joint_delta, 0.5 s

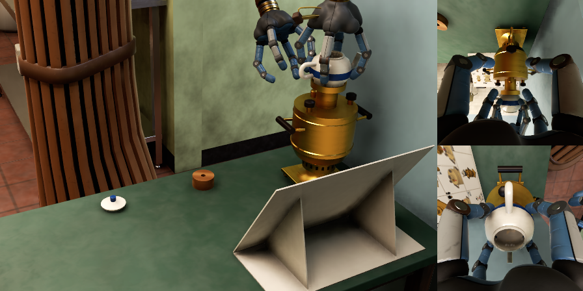R joints -72 60 88 82 -60 -88 -109, 652 84 340, 0 0 -100, -16 99 0, 95, tips 0 -58 178, 56 0 178, 0 57 178, -59 0 178. L joints 0 -27 10 122 39 -62 -95, 496 193 269, 60 -42 -68, 1 85 -53, 95, tips 0 57 179, 57 0 178, 0 -57 179, -57 0 179. Torso joints 622. Base. Camera 1138 -1309 908, -44 76 -48, 86 51 3

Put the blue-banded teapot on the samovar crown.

R501499502499502500500506t500497500i504500501m500503500r497500500 L500500500500500500500499t500500500i500500500m500499500r500500500 B500500500
